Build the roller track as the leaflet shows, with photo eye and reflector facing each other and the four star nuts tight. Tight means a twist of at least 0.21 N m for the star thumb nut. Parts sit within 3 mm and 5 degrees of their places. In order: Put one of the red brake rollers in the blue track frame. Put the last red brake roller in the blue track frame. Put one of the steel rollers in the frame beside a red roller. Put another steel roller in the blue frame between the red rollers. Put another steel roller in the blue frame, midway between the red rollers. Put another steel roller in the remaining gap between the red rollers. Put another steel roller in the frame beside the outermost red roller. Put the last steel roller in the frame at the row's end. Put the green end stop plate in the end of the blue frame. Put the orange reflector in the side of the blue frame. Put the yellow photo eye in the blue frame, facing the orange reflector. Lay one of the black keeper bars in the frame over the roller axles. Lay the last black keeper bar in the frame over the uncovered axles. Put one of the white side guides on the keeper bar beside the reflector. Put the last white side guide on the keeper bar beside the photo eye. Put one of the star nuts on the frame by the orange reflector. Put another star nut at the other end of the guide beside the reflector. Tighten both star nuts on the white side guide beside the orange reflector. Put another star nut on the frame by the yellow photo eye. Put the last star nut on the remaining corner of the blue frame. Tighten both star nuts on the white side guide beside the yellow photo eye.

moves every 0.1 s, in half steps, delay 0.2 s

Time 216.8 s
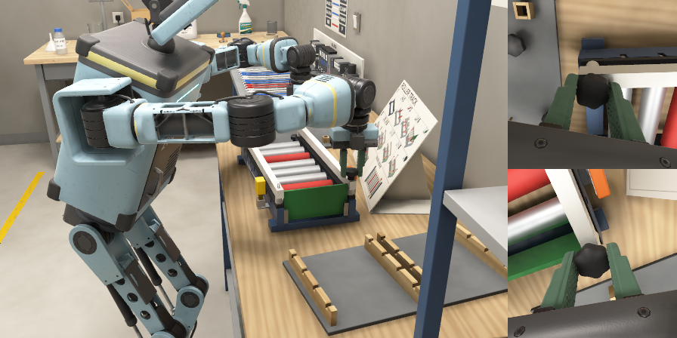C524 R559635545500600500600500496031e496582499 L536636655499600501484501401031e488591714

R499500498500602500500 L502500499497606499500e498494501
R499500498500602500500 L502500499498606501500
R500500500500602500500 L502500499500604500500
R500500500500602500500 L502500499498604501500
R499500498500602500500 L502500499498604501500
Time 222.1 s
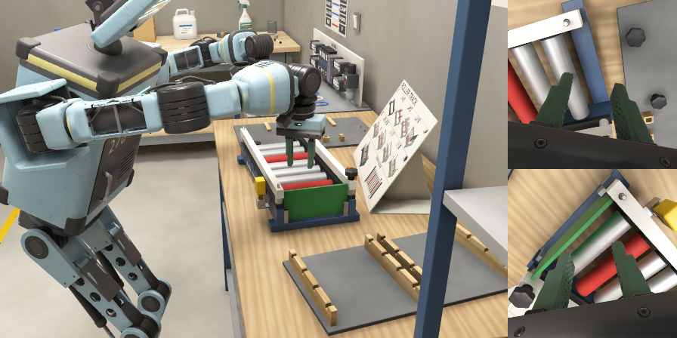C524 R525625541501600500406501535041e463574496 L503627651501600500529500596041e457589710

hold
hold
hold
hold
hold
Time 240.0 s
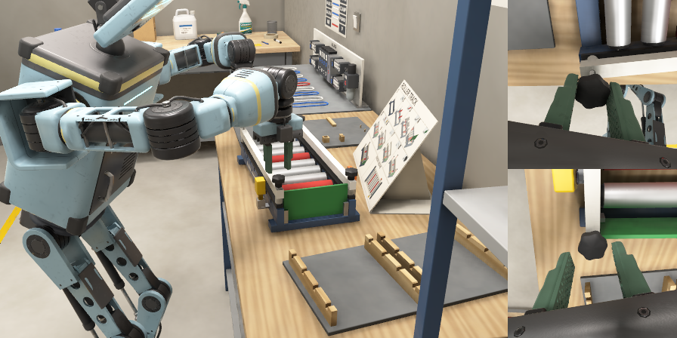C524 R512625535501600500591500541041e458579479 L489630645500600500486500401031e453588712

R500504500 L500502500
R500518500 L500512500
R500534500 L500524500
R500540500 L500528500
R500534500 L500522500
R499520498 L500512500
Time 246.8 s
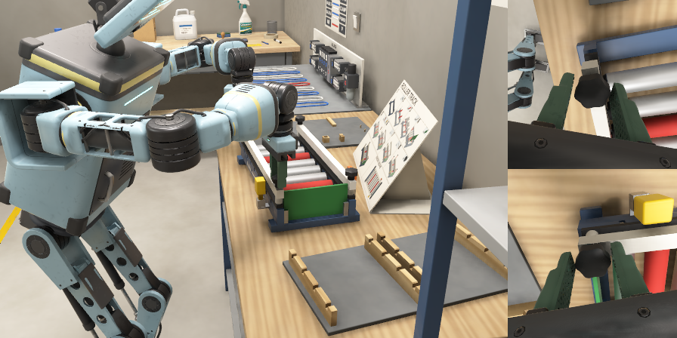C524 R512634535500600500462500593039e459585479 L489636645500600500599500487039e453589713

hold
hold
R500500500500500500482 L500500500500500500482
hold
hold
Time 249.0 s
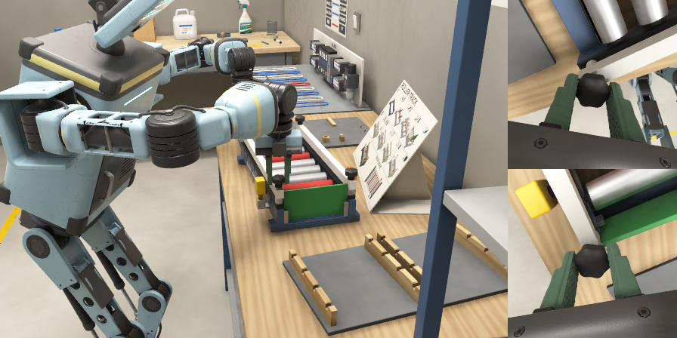C524 R512634535500600500600500492031e459583479 L489636645499600500444500417031e453589713

R499500498501610502500 L501500497500610500500
R499500498501610502500e500490500 L501500497500610500500e500494500
R499500498500610500500 L501500497498610501500
R497500499500610500500 L501500497498610501500
R497500499501610502500 L501500497500610500500
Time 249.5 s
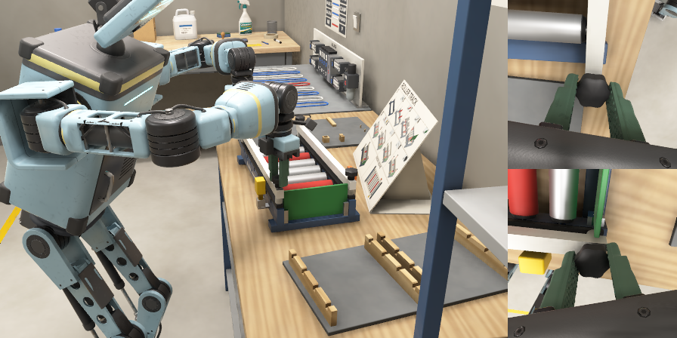C524 R512634535500600500543500410031e458582479 L489636645500600501400500507031e453589713

R497500499501610502500 L499500498500610500500
R497500499500610500500 L499500498500610500500
R498500501500610500500 L499500498500610500500
R498500501500610500500 L499500498500610500500
R498500501500610500500e498490501 L499500498500610500500e499494503
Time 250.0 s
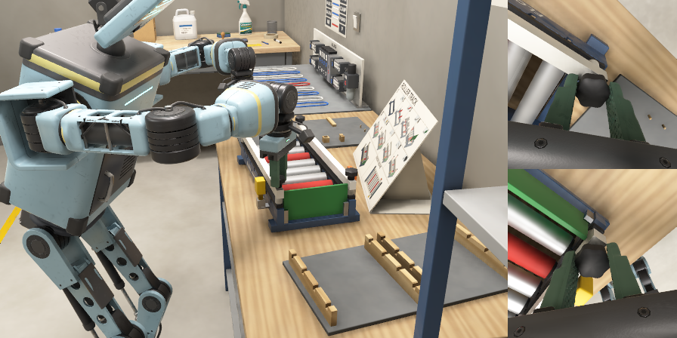C524 R512634535500600499444500417031e458581479 L489636645500600500456500590031e453589713

R498500501500610500500 L499500498500610500500
R498500501500606500500 L499500498500606500500
R500500500500584500500 L500500500500584500500
R500500500500556500510 L500500500500556500510
R500500500500528500508 L500500500500528500508
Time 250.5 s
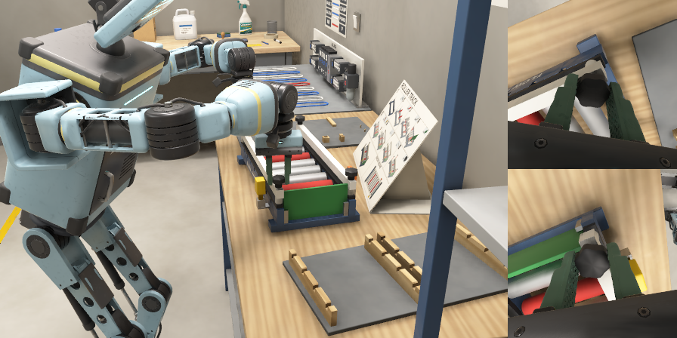C524 R512634535500600499400500506031e458580479 L489636645500600500554500584031e453589713

hold
hold
L500500500500500500500
hold
hold
R500500500502454499500 L500500500500454500500
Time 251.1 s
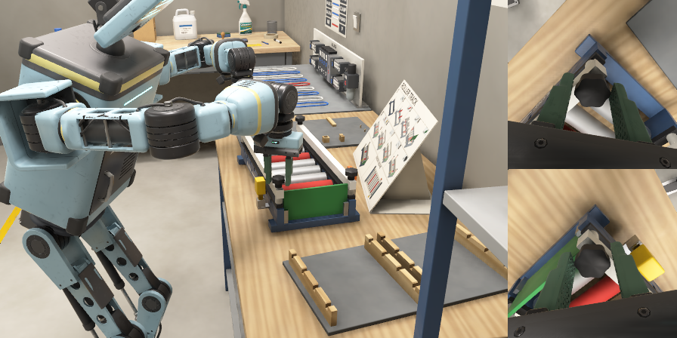C524 R512634535500600499405500532039e458579479 L489636645500600500575500567039e453589713

R500500500502408499500 L500500500500406500500
R500500500500392500500 L500500500500392500500
R500500500500390500500 L500500500500390500500
R500500500500390500500 L500500500500390500500e497494504
R500500500500390500500 L500500500500390500500
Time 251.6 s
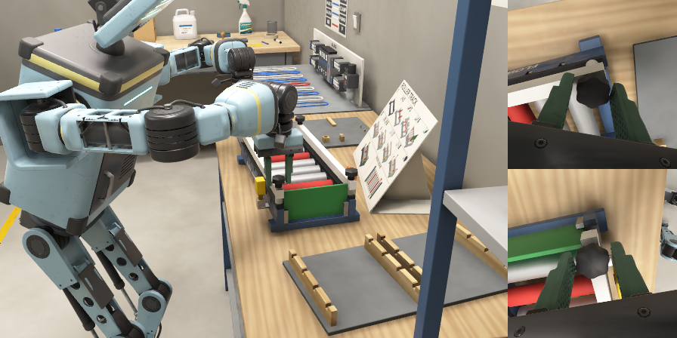C524 R512634535500600500405500468039e458581479 L489636645500600500519500598039e453589712

R500500500500390500500 L500500500500390500500
R500502500500390500500 L500502500500390500500
R500500500499390498500 L500500500500390500500
R500500500499390498500e500496500 L500500500500390500500
R500500500500390500500 L500500500500390500500
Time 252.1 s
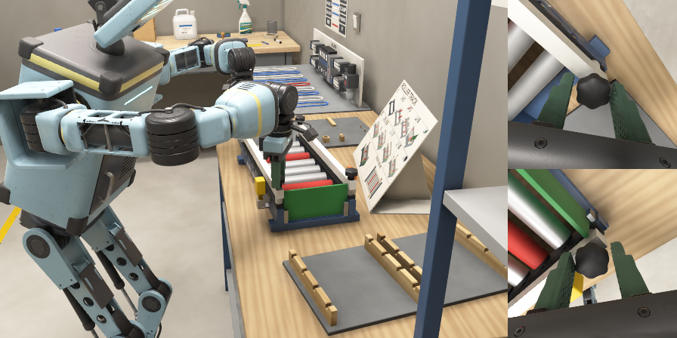C524 R512634535500600500481500402039e458582479 L489636645500600500424500565039e453589713

R500500500500390500500 L500500500500390500500
R500500500500390500500 L500500500500390500500e497494504
R500500500500390500500 L500500500500392500500
R500500500500392500500 L500500500500392500500
R500500500500392500500 L500500500498390501500
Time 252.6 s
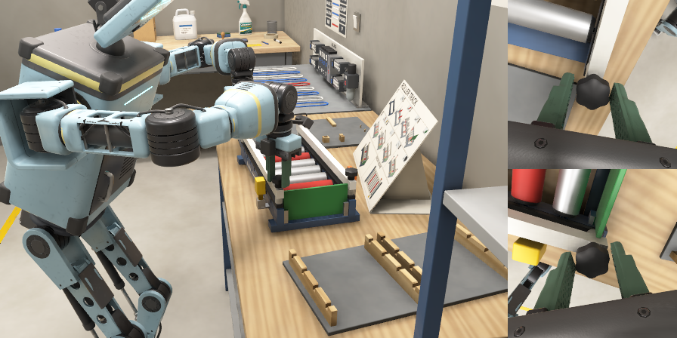C524 R512634535500600500575499434039e458583479 L489636645500600500406500467039e453589713

R500500500500390500500 L500500500498390501500
R500500500500390500500 L500500500500390500500
R500500500500390500500 L500500500500390500500
R500500500500390500500 L500500500500390500500
R500500500500390500500 L500500500500390500500e500494500
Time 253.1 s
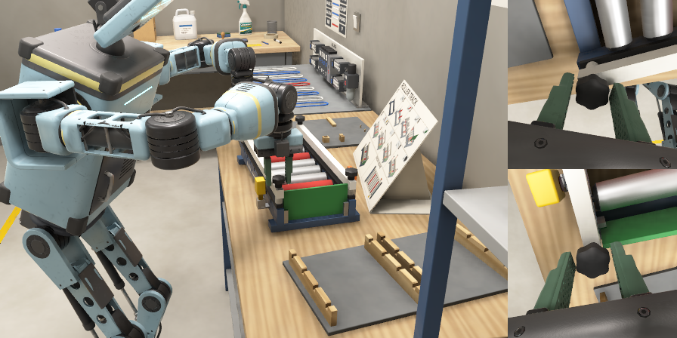C524 R512634535501600500595499531039e458584479 L489636645500600500481500402039e453589713

R500500500500390500500 L500500500500390500500
R500500500500390500500 L500500500500390500500
R500500500500390500500 L500500500500390500500
R500500500500390500500 L500500500500390500500
R500500500498396501500 L500500500500394500500
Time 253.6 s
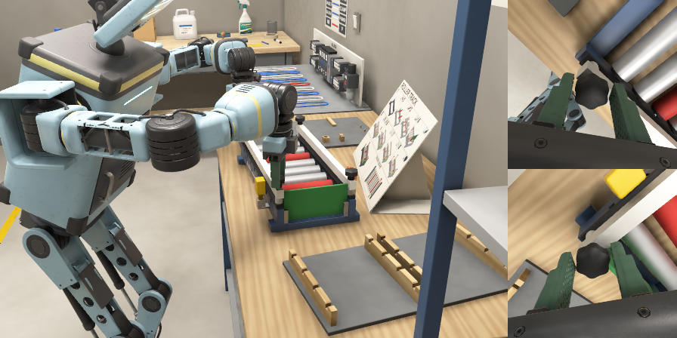C524 R512634535500600500520500598039e458585479 L489636645500600500575500434039e453589713

R500500500498418501500 L500500500500418500500
R500500500500444500500 L500500500500444500500
R500502500500470500500 L500500500500472500500
L500500500500492500500
R500500500
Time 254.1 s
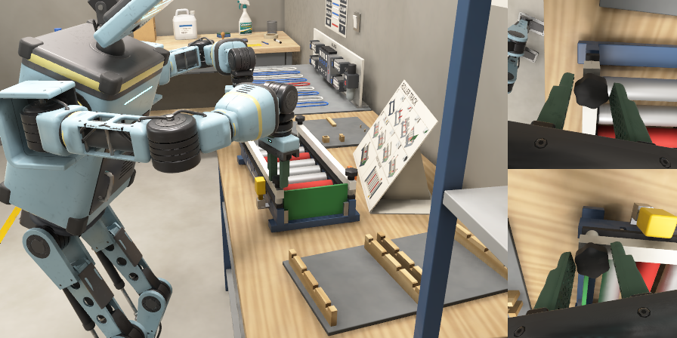C524 R512634535500600500447500585039e459586479 L489636645500600500600500504039e453589712

R500500500500502500482 L500500500500500500482
hold
hold
hold
hold
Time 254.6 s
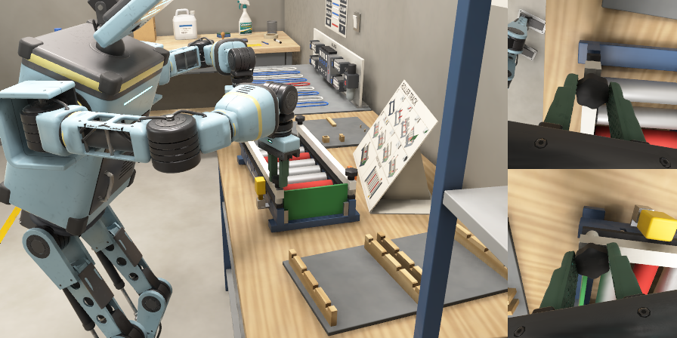C524 R512634535500600500446500584031e459586479 L489636645500600500600500506031e453589712

hold
R500500500500546500500e499492498 L500500500500546500500e498492501
R500500500500592500500 L500500500500594500500
R500500500500608500500 L500500500500610500500
R500500500500610500500 L500500500500610500500
R500500500500610500500 L500500500500610500500
R500500500500610500500 L502500499500610500500
